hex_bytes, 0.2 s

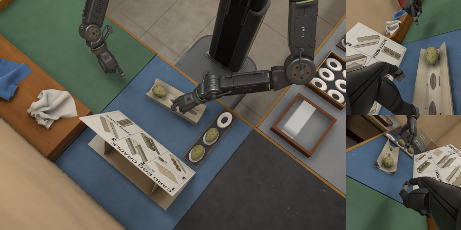R -237 1327 639, 0 100 0, 59 0 -81, 0, tips 27 66 79, 24 92 102, 5 34 54, -8 32 49, -18 31 46. L 54 1324 476, 0 100 0, 98 0 20, 64, tips 13 -1 105, 20 -77 105, 5 -77 105, -8 -34 56, -18 -33 50. Base. Camera 1419, 1 95 31, 100 -1 0

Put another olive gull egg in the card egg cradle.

800800800800800800FFF8008008008008008008008008008008008008008008007668988037FE7F3932354800800800800800800800800800800800800800800800800800800
